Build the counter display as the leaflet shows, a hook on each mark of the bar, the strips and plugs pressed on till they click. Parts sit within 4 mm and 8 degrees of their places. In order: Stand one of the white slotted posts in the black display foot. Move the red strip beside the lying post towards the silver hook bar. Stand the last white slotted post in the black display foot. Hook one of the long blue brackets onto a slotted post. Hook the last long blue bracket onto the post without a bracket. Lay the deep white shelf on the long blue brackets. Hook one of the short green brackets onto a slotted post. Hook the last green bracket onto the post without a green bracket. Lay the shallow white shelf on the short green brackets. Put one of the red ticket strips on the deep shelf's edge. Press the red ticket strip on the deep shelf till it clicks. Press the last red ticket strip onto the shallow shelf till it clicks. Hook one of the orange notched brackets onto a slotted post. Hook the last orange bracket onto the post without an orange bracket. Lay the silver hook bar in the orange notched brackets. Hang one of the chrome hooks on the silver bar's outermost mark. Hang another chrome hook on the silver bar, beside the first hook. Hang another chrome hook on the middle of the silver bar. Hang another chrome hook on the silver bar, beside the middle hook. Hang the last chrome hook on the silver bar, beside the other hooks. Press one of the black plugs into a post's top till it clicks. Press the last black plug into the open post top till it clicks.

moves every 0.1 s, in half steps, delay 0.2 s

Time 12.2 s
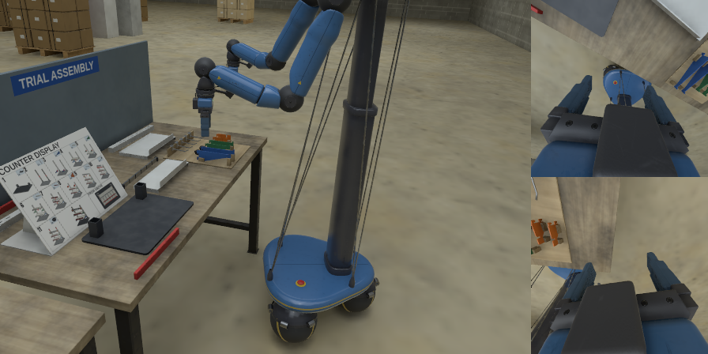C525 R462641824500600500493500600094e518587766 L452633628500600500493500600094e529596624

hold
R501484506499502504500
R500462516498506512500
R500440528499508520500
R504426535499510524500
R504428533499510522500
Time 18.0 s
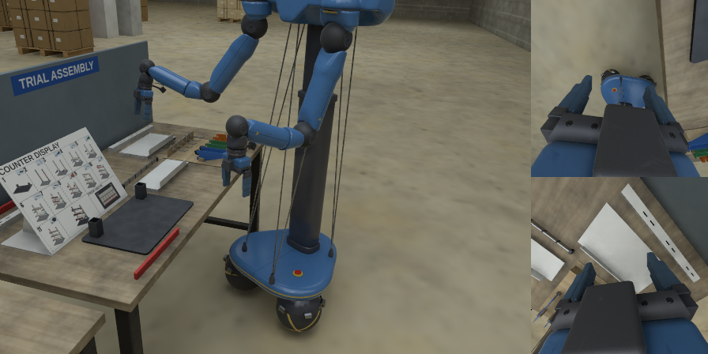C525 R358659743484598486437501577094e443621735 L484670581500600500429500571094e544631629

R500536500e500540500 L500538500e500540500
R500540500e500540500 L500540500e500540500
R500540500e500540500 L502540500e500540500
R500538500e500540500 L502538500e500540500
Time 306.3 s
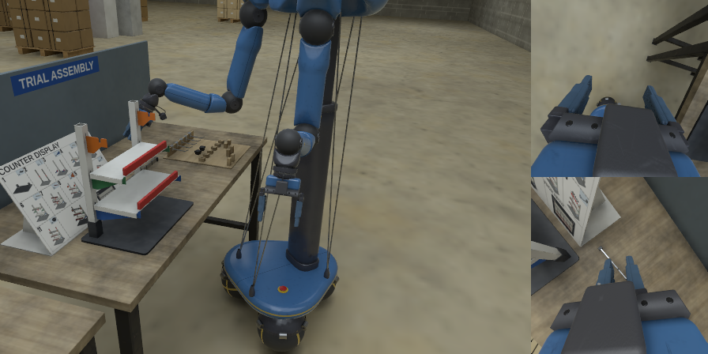C525 R370651651451583474429479567024e470622698 L519659511492594466401497516094e543624606

R517534540504480488500
R525546556504474486500
R528554564504470484500
R530558568506468483500
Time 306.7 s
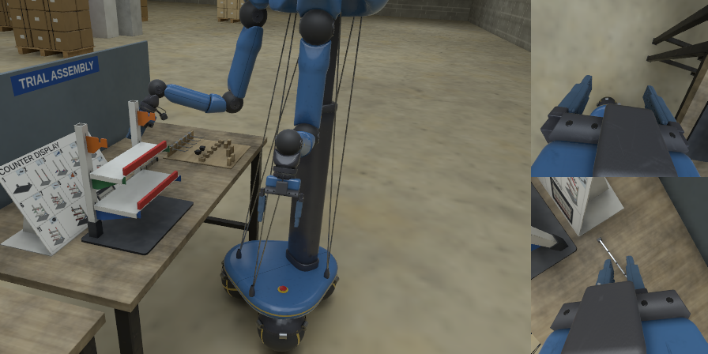C525 R372656657458586471422482560028e471622700 L519659511492594466401497516094e543624606

R530556568506466483500
R528554566506466483500
R526550564506468483500
R523542553504474484500
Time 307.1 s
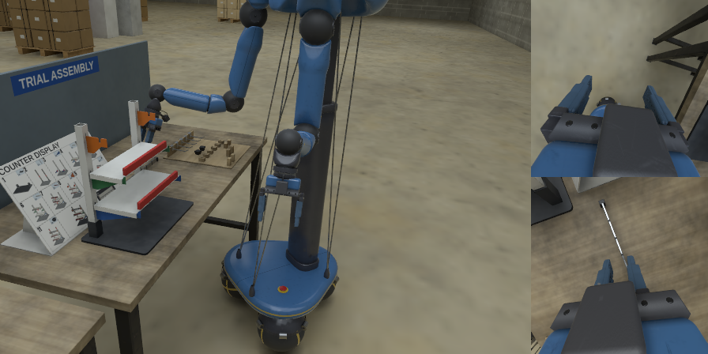C525 R379669672478591466408491538028e472623704 L519659511492594466401497516094e543624606

R517532540504482488500
R509518521503490494500
hold
hold
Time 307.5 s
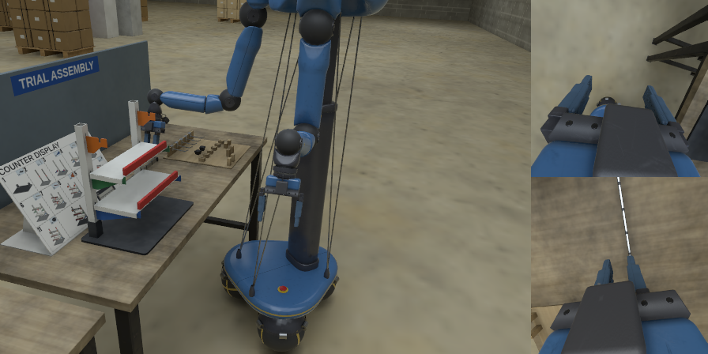C525 R383678682493594466402500520028e468622706 L519659511492594466401497516094e543624606

R500498500
R498502498
R486514484
R476528469500502500500
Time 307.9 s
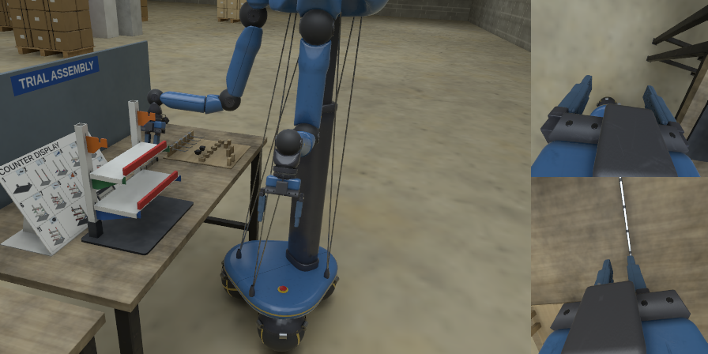C525 R383678682493594467402500520028e468622706 L519659511492594466401497516094e543624606

R469534460
R469536456502502500500
R473536460
R477536471
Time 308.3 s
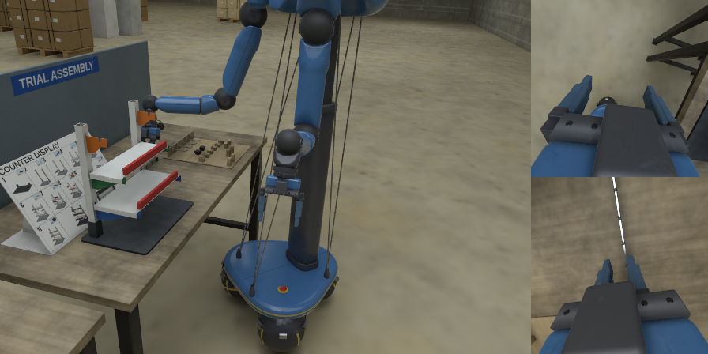C525 R378684675493594467402500521028e463620704 L519659511492594466401497516094e543624606

R486534484
R495532491
R499532496
R500528498
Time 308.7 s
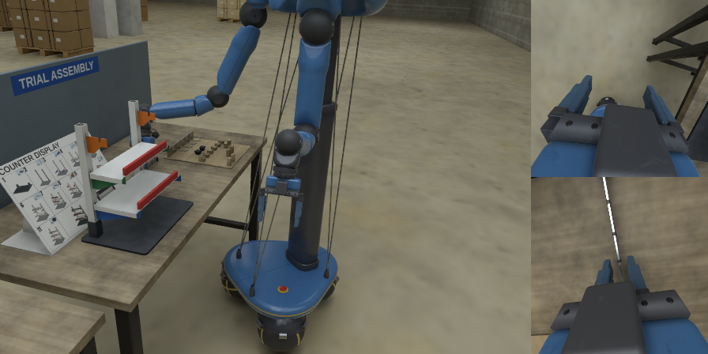C525 R374693670493594467402500522028e455617701 L519659511492594466401497516094e543624606

R500516500
R500504500
hold
hold
